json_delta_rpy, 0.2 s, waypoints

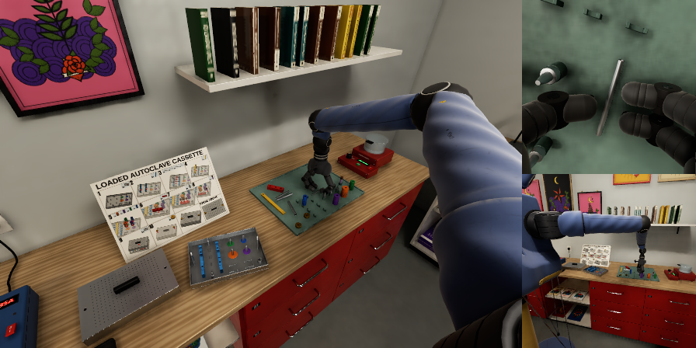R 823 -658 16, -7 -3 -100, 91 41 -8, 20, tips 0 -22 158, 15 20 160, -15 20 160. Base. Camera 138 -46 756, 73 -34 -59, -42 -91 0

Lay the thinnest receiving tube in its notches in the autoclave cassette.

{"arm": {"position": {"x": -0.1, "y": -0.3, "z": -6.0}, "rotation": {"roll": -0.2, "pitch": -0.4, "yaw": 0.0}, "thumb": {"thumb_x": 0.0, "thumb_y": -0.1, "thumb_z": -0.1}, "index": {"index_x": 0.0, "index_y": 0.1, "index_z": -0.1}, "middle": {"middle_x": 0.0, "middle_y": 0.1, "middle_z": -0.1}}}
